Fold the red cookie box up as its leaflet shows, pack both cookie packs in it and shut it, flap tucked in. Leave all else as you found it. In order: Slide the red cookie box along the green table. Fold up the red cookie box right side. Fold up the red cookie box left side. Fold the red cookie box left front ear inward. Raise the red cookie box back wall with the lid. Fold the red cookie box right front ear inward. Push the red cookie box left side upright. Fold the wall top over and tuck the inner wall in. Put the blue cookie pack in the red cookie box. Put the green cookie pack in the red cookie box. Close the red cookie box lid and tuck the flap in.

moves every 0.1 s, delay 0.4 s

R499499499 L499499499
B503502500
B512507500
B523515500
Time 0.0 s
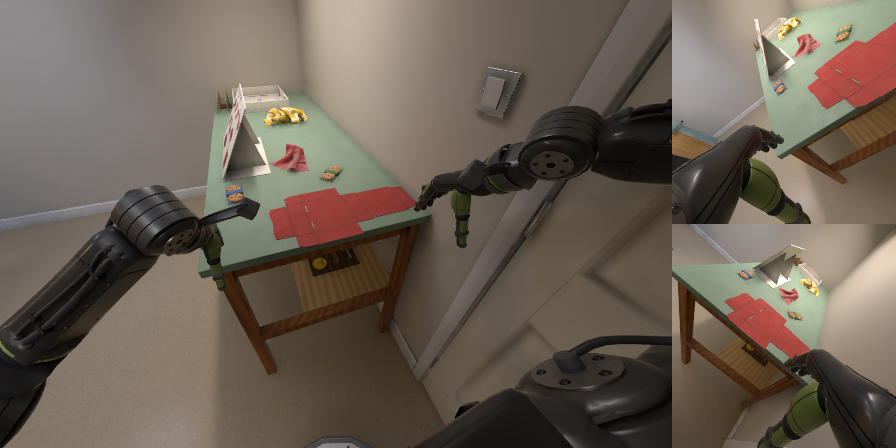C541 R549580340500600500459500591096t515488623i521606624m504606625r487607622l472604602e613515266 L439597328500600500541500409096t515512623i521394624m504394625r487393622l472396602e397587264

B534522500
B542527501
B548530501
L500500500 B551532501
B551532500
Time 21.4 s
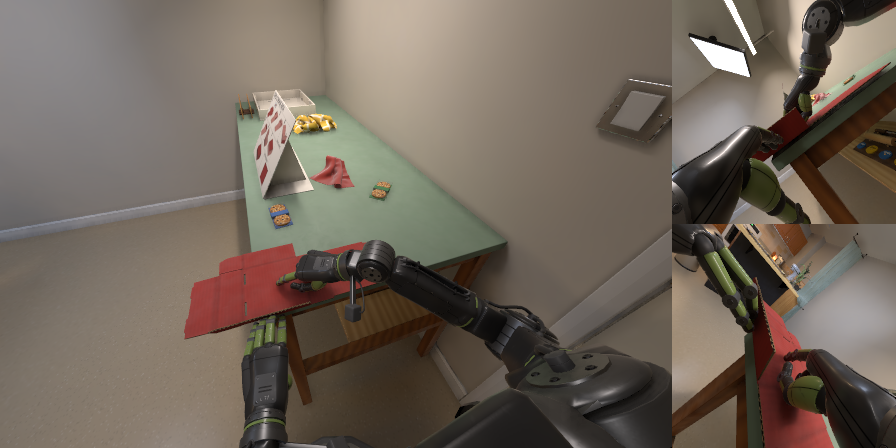C541 R480631337474594523406470516000t533578595i529613620m505541564r490537559l478537554e582615298 L471632301489574566513567427096t515512623i521394624m504395625r487394622l472396602e411628218

Ri503488504 L499499502
Ri502486504 Lm500491498r501495499
Ri502485504 L499499501
L500500498r501494498
Ri503485504 L501501494
L503501490
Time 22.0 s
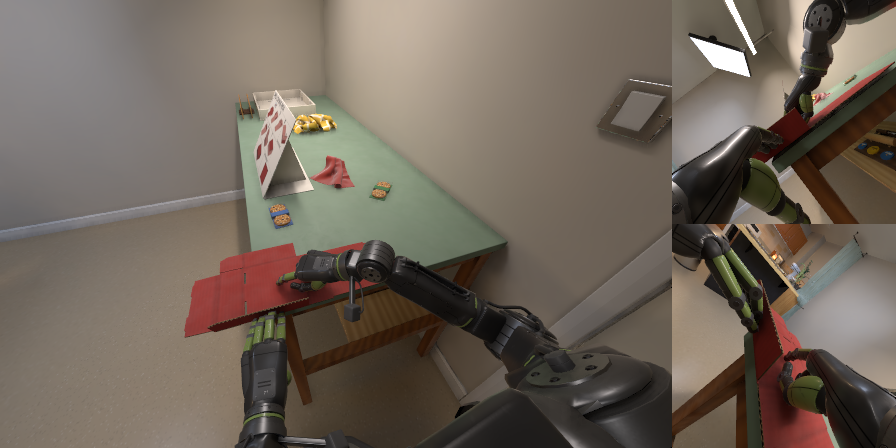C541 R480631337475594523406470517000t533578595i529613620m505541564r490537559l478537554e582615298 L471632302489574566513567427096t515512623i521394624m504395625r487395622l472396602e411628219

Ri502485504 L504500487m499494499r499496499e500501495
Ri501489503 L504498487
L504497488m499498500r499502501
Ri501490503 L504495489m499499500r500504501
Ri501491503 L502495492m500501500
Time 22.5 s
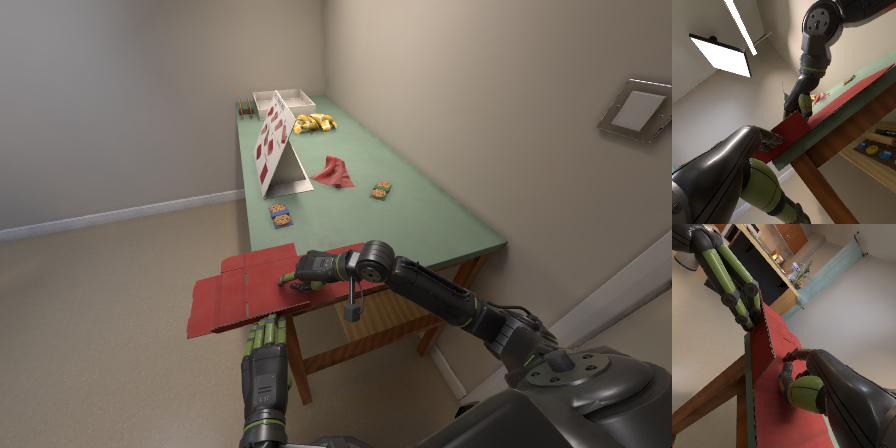C541 R480632337475594523406471517000t533578595i530608622m505541564r490537559l478537554e582615297 L471632299489574566513567427096t515512623i521394624m504391624r488392621l472396602e411628217

L501497496m500501500
Lm500502500
Ri500492502 Lm500501501
Lm500501501
Ri500493502
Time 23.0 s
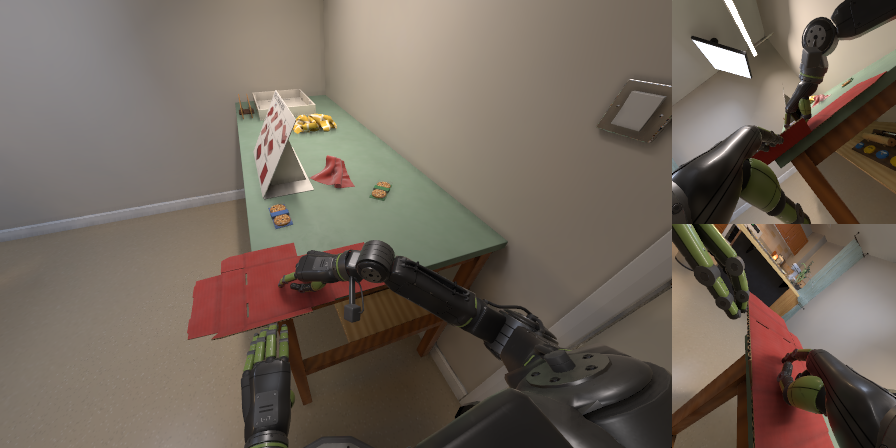C541 R480632337475594523406471517000t533578595i530607622m505541564r490537559l478537554e582615298 L473630294489574566513567427096t515512623i521394624m503389625r487392621l472396602e412629215

R501504499i501494502 L501501501500499500500m501501500
R501504501499497498500i501494502 L504502504500496500500
R501504502499493497500i501494502 L506504508500494500500m501501500
R500504504498490497500i501495502 L507505510500494500500
R500504506498488497500 L505502510500495500500
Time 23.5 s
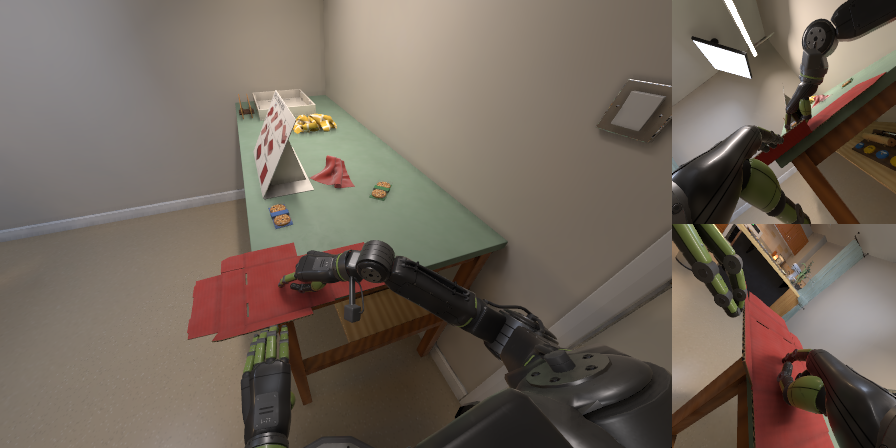C541 R480632337475594523406471516000t533578595i529607622m505541564r490537559l478537554e582615298 L474630293489574566513567427096t515512623i521394624m504392626r488393621l472396602e412629215

R499504507498487496500 L501498508m500499499
R498504507498486496500i501495501 L498494507m500498499
R498504507498487496500 L497492507
R498504506498489497500 L496492508e499498510
R499503504498492497500 L496493508m500496499
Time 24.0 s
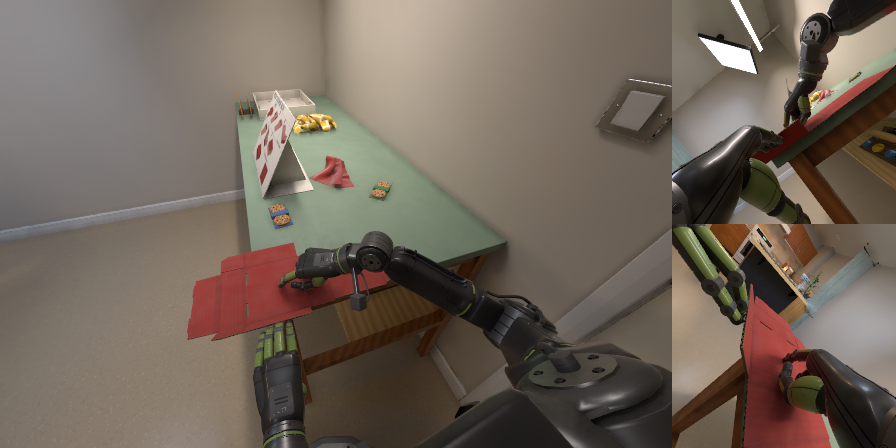C541 R480632339473595518404472504000t533578595i529609622m505541564r490537559l478537554e582611302 L476632297483574565519567429096t515512623i521394624m504395626r488393621l472396602e421632217

R499503502499495497500i501495502 L497494508
R500502500500497498500i501495502 L497495508500500500500m499496499
Ri501496502 L497496508i500498499
L496497509m500495500r500498500
L496498509m500495500
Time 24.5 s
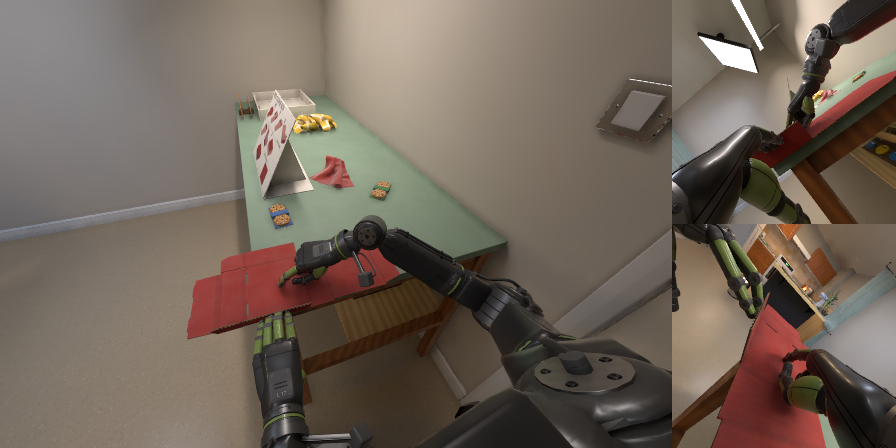C541 R479632342472596509405474485000t533578595i529609621m505541564r490537559l478537554e578608308 L475629301483574565520567428096t515512623i521395625m504395625r488394622l472396602e421632221

Ri502496501 L495499509
Ri502497501 L495500509i500497499
L496502509m500494499
L496502508r500501500
Ri502496501 L497502507m500493499
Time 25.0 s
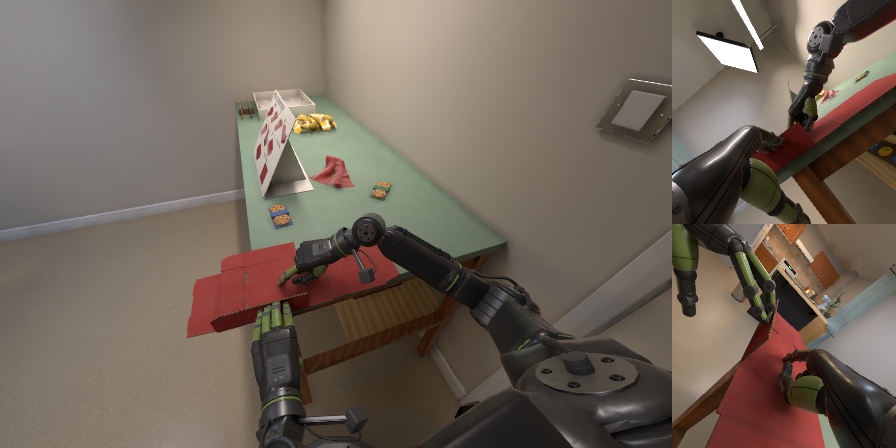C541 R479631342472596508405474483000t533578595i528609622m505541564r490537559l478537554e577608308 L474627306483574565520567428096t515512623i521397625m504395626r488393622l472396602e421631224

Ri502497500 L497502505m500494499
L498502502
hold
Ri502496501 Lm500498500
Ri502495502
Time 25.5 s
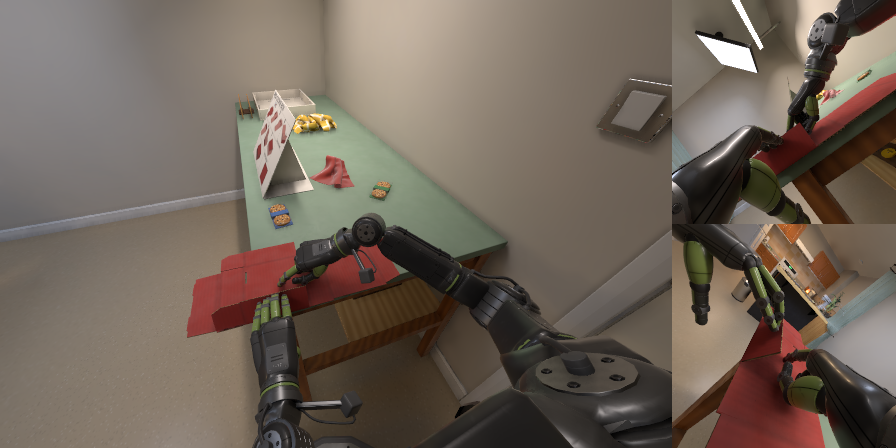C541 R479631342472596508405474483000t533578595i528610622m505541564r490537559l478537554e577608308 L472628310483574565520567429096t515512623i521395625m504393625r488393622l472396602e420631226

L499500497m500499500e498499502
Ri502494502 L499498493m500500499
Ri502495502 L499496489m500501500
Ri502496502 L499495485
L499495483m500502501
L497496483
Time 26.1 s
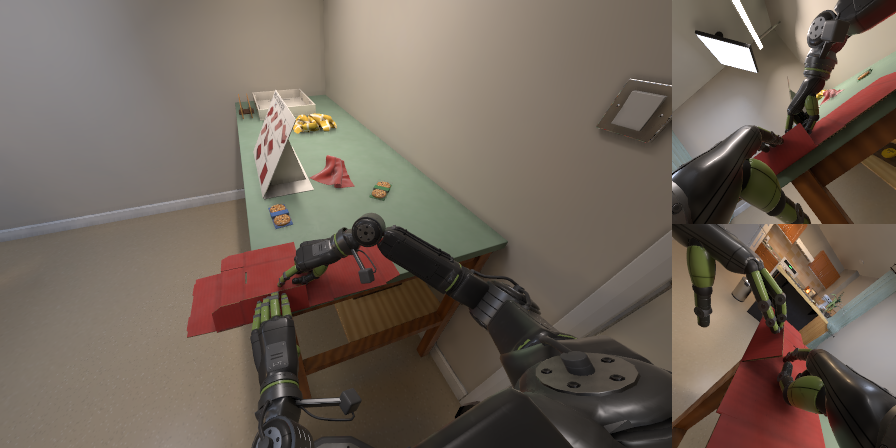C541 R479631342473596508405474483000t533578595i529610621m505541564r490537559l478537554e577608308 L472628310483574565519567429096t515512623i521395625m504390625r488394622l472396602e420630226

Ri502496501 L495497485
L495497487m499500500
L497498491
L499499496
Ri502497501
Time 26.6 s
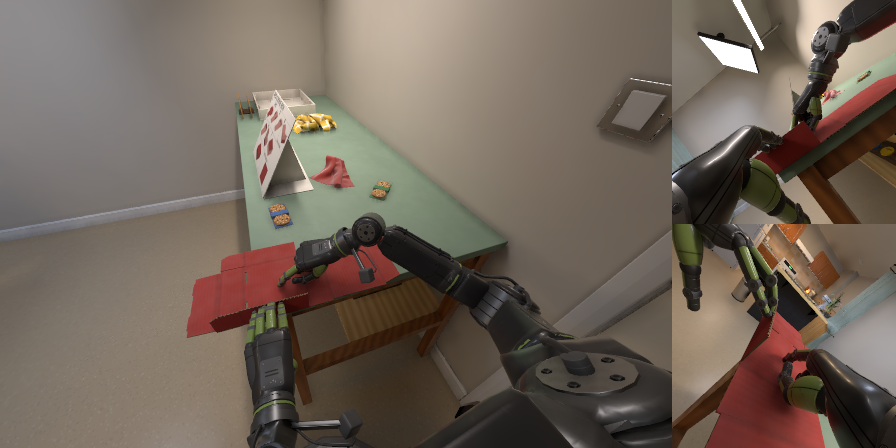C541 R479631342472596508405474483000t533578595i529610622m505541564r490537559l478537554e577608308 L471626303483574565519567428096t515512623i521395625m504393625r488394622l472396602e418631222

L499499499
hold
L500502498
L501507495e497499498
L501513493
L501517492
